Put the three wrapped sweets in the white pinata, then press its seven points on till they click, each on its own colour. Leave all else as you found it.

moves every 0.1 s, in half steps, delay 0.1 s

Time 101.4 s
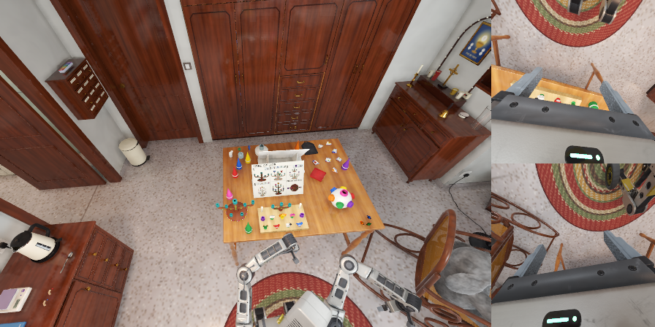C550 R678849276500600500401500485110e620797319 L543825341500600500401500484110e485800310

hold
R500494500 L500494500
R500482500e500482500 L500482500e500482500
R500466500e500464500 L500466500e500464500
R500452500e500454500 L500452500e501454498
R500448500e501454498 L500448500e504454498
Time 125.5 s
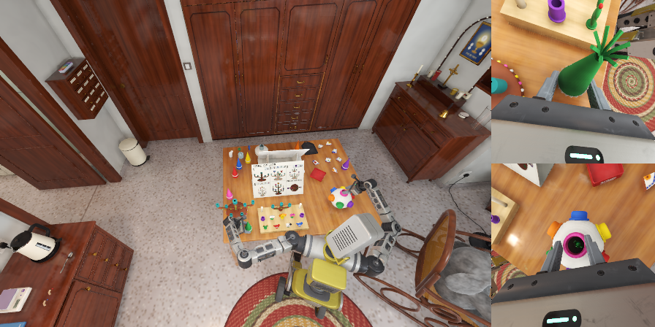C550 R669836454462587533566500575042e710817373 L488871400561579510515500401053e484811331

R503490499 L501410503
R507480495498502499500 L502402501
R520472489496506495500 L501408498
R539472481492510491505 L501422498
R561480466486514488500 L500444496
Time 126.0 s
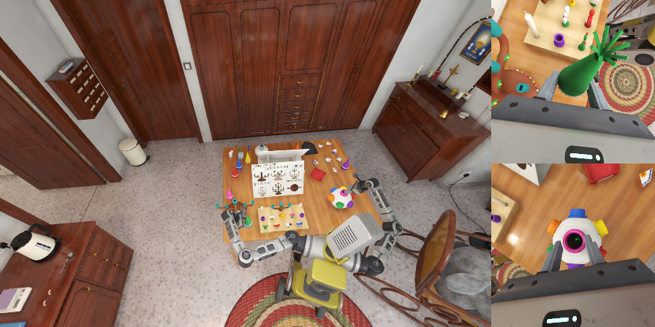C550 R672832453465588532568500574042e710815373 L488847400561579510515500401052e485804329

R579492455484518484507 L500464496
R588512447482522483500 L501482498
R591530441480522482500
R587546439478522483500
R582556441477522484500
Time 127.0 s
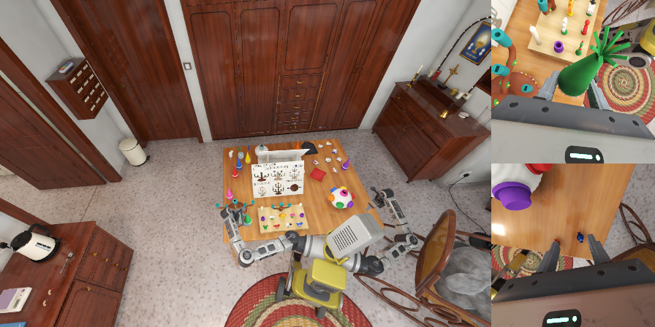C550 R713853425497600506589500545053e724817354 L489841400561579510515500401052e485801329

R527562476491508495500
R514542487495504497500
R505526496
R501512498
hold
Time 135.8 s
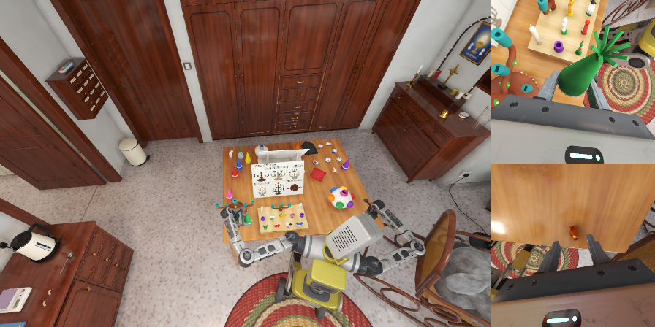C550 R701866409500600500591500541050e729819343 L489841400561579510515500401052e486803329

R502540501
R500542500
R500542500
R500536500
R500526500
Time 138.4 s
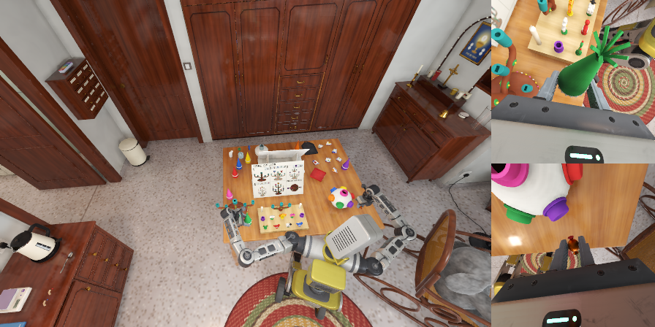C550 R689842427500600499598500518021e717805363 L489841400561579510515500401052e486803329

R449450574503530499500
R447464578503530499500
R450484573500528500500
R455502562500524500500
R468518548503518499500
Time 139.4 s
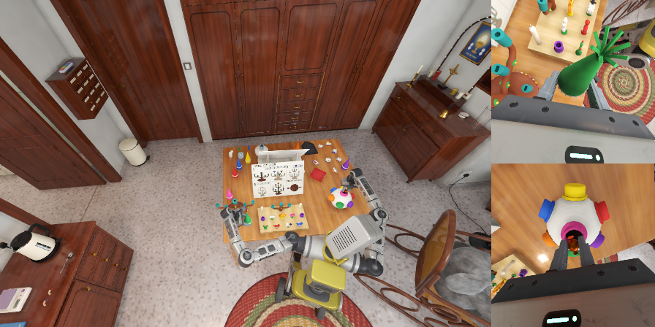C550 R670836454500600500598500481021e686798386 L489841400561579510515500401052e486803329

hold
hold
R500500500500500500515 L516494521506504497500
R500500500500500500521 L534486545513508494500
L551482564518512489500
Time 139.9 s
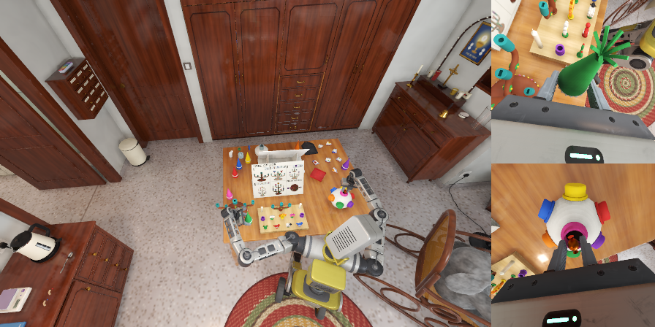C550 R670837454500600500598500481042e687798386 L492839404563577511512504401052e484804331

L560478573521514487500
R500494500 L566474579522516485500
R500482500 L571472582524516486500
R500464500 L577474579524516486500
R500446500 L580472573523514483500
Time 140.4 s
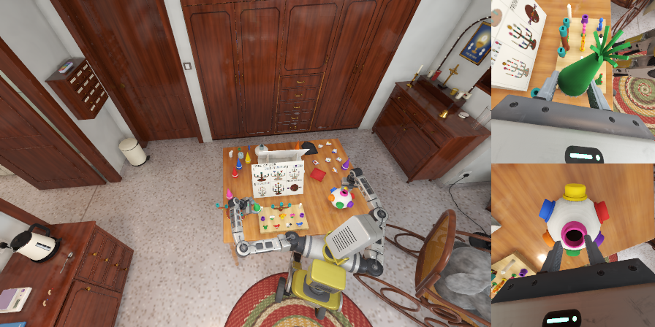C550 R670833454500600500598500481042e685796386 L510833425574565515500523403052e480809346

R500424500 L583472568523514483500
R499412497 L587472566522512485500
R498412487 L590470560521512484500
R498422476 L591470554521512484500
R496450466 L588470548520510486500
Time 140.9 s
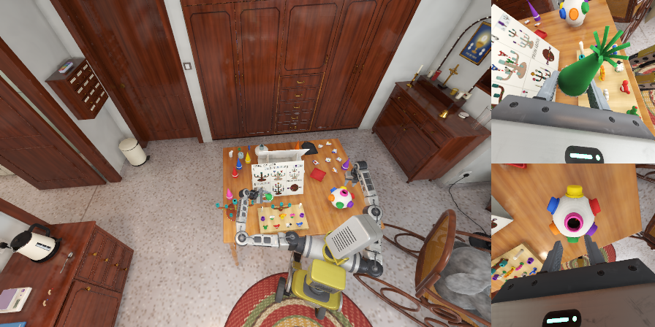C550 R669811451500600500598500481042e673786385 L534825442585551517493543410052e479813362

R497478457 L586468542517510487500
R499506453e590492464 L591468538516510488500
R498528455e583492460 L595468536517510487500
R497536464e561494466 L597466532517508487500
R498532476e538500478 L602466528516508488500
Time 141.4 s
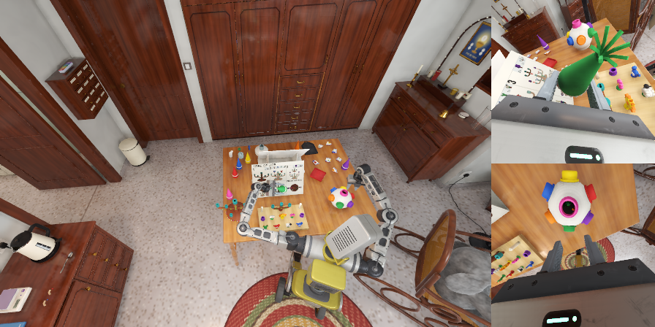C550 R669812441501600500598500481042e689783378 L556817451591539516490556417052e481814375

R500520488e518502489 L603466522516508488500
R500510496 L603466517514508487500
L604468511515508490500
L605470505515508490500
L607474499514506492500
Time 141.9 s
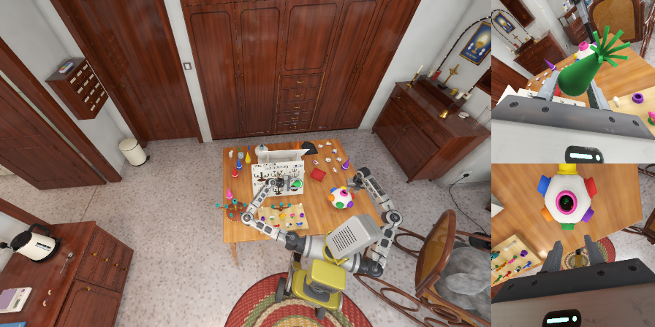C550 R669815439500600500598500481042e694783375 L587808456596527512490568428052e491816396

Re501500498 L605478493513506494500e541494558
L605480489513506494500
L605484481514506496500
L604494474514506499500
L602500471515504502500
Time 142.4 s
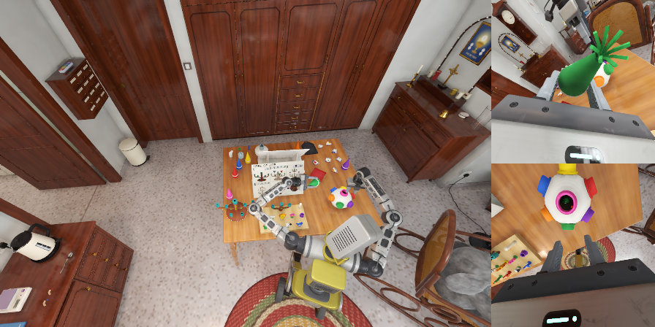C550 R669815439500600500598500481042e694783375 L615803451597521509489577438052e503815412

L600508465514504503500e554474542
L596514460516504504500
L592526456518502508500
L585538452521500512500
L576548451522500515500
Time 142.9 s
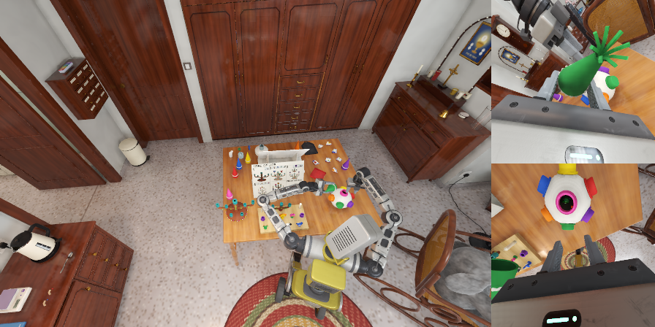C550 R669815439500600500598500481042e694783375 L641808440596526510482585451052e518806421

L566556453522500517500
L556566454526498519500
L545572457528498520500
L534576464528496520500
L524578470529496521500
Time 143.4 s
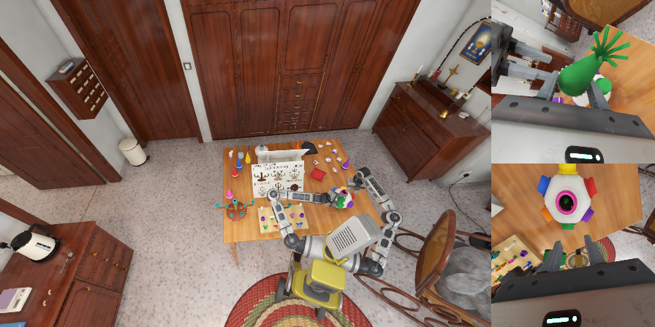C550 R669815439500600500598500481042e694783375 L655824429591538517469590470052e531801426

L516580477532496521500
L506582481532496521500e546524512
L502580488529496519500
R500500500 L500574496527496518500
L501566503522498517500
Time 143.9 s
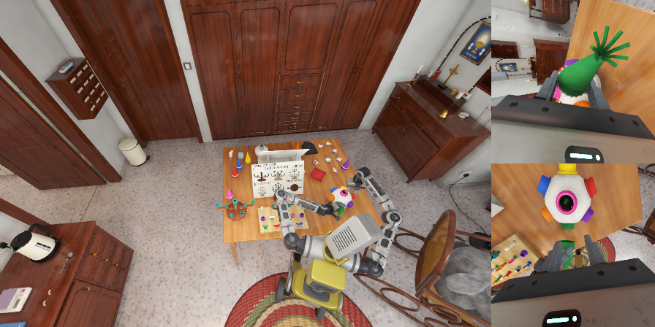C550 R669815439500600500598500481042e694783375 L658847424582547534452587495052e546811430

L504552509518498513500
L505532515511498509500
L505518515
L503508511502500501500
hold
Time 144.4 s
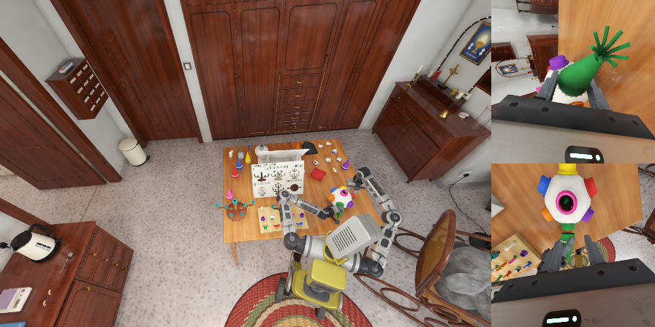C550 R669815439500600500598500481042e694783375 L659856427578549539446584502052e550814431

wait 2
L501500503
L503502506501502498500
L504504509
L505506512
L507506516
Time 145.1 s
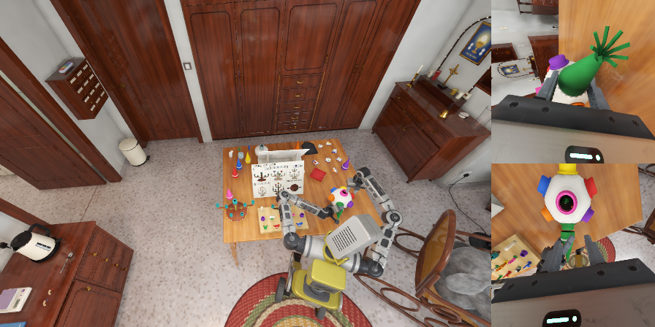C550 R669815439500600500598500481042e694783375 L659856428579548539446584504052e550815431

L508504518
L508504518e504494500
L509504517
L509504517
L507504516
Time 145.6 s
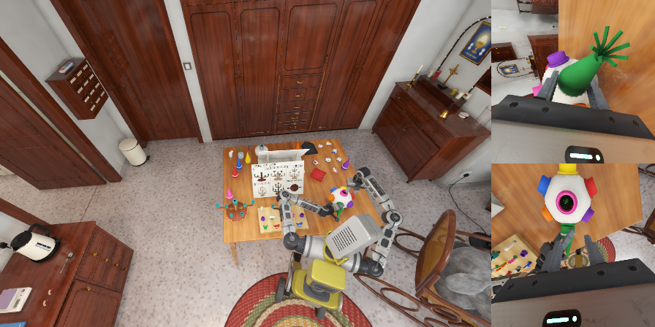C550 R669815439500600500598500481042e694783375 L662858433579548539446584504052e551815431

L505504512
L503502506500500500500
L500502500
L497500494
L494498490
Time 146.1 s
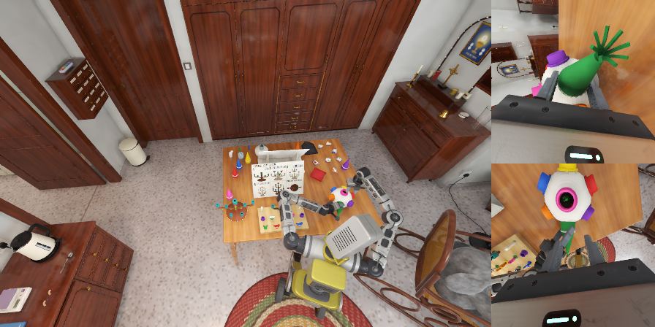C550 R669815439500600500598500481042e694783375 L662858434579548538447584504052e551815431

L494498487
hold
hold
hold
R501478487506504497500 L501498498500502500514
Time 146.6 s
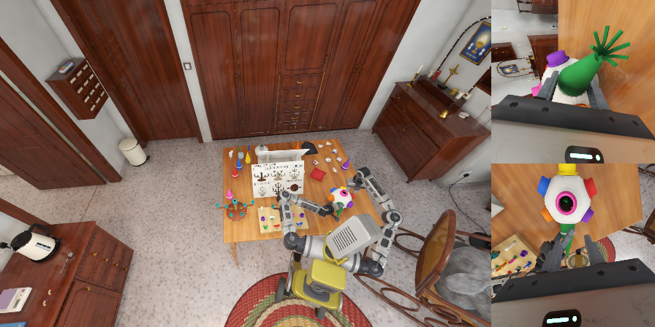C550 R669815439500600500598500481042e694783375 L661858433579548539447584504052e551815431

R503458474515508495500 L501498498500500500522
R504440461521512496500 L499498497
R505436455522514494500 L497500498
R504440452522512494500e526460439 L488494493
R502450455519510495500e518462441 L478486485
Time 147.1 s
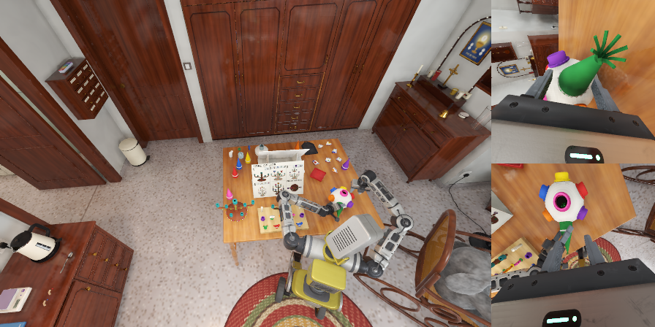C550 R669803430506599515596499472042e700777366 L661857432579548539446584504074e550815431

R500464463514508496500 L467476481501502503500
R499478477508506498500 L457468478499504506500
R500490488 L453462482498504512500e463434488
L453456489498506520500e467416481
L456450500498510529500
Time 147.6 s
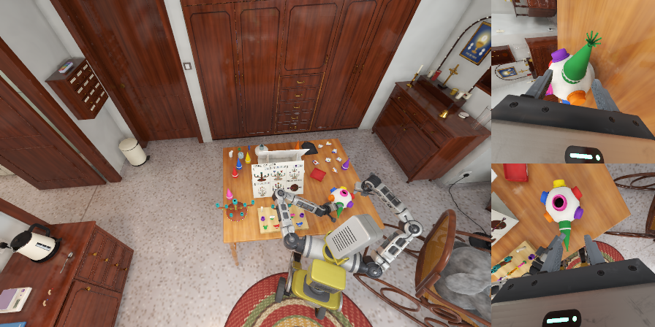C550 R670796423509597524594500467042e704771356 L651849427576553536441581505074e542807430

L457448510497512533500
L459444516496512535500
L456442516498512536500
R500500500502500501500 L453438517498512536500
L453436517498514536500
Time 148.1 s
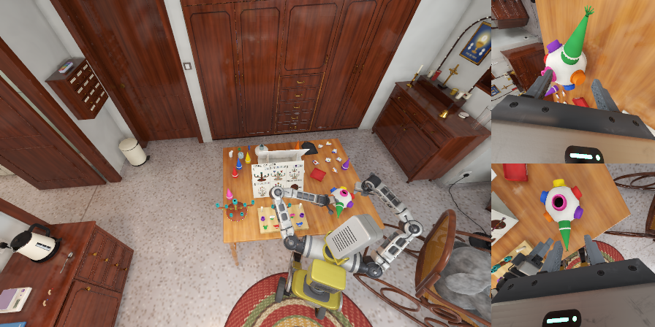C550 R670796423509597524594500467042e704771356 L638833431558577527419557512074e534781419

L450436520500514537500
L449434521500514537500
L448432523503512536500
L447430525503512536500
L445426528504512537500
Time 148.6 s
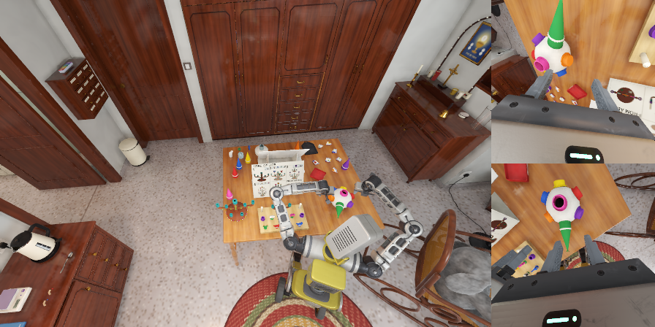C550 R670796423509597525594500467042e704771356 L624814437534591523407529523074e534774415

L446424529504512537500e525466480
L451432530505510532500e525468480
L457442526505510528500e522474485
L469458519503506520500e519482490
L480472511502504513500
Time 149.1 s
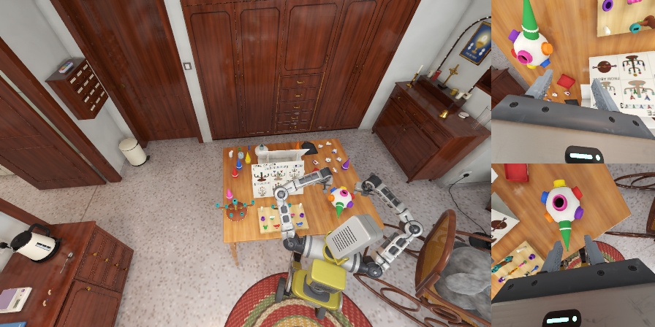C550 R670796423509597525594500467042e704771356 L612798443512596524406504533074e539768411

L492488507
L498496503
L500500500
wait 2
B498500504
B495500511
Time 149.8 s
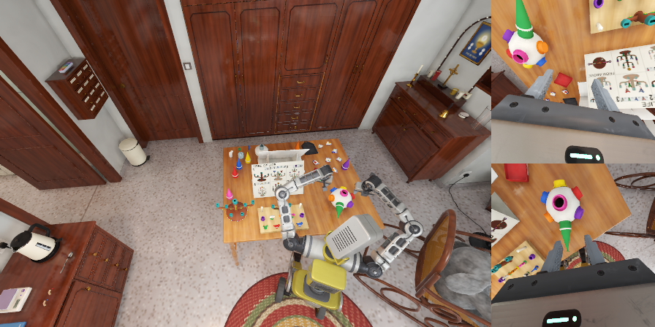C550 R670796423509597525594500467042e704771356 L611796444509597524406500534074e541767410

B492500520
B490500528
R499500502 B487500535
L497500501 B485499542
B482499550
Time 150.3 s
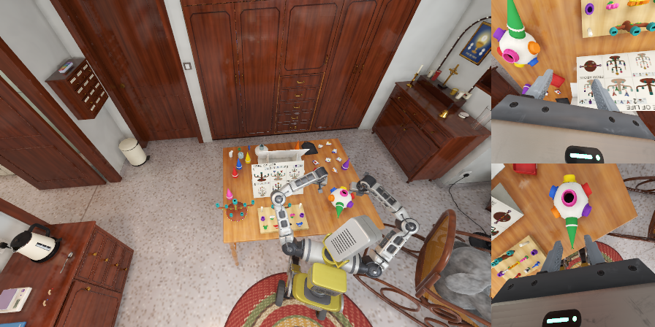C550 R660796425506597525597500474042e700771360 L600796441507597525403500526074e533767401

R498500499 B480499556
B477499562
R498498499 B475498567
B474498572
B473498576
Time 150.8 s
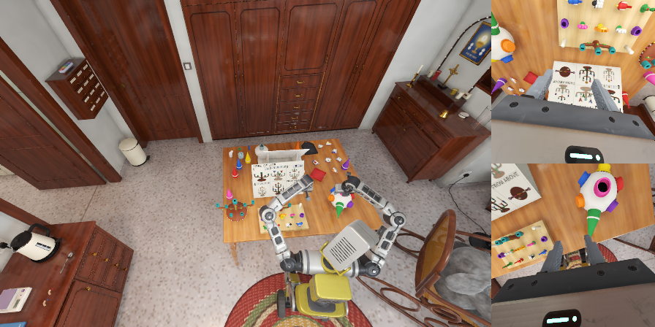C550 R635796424501597526600500496042e687771370 L572796427502597526400501505074e516767373

L498500499 B471498579
R498500499 B470498582
B470498583
B469498584
L502500501499498502500 B469497584
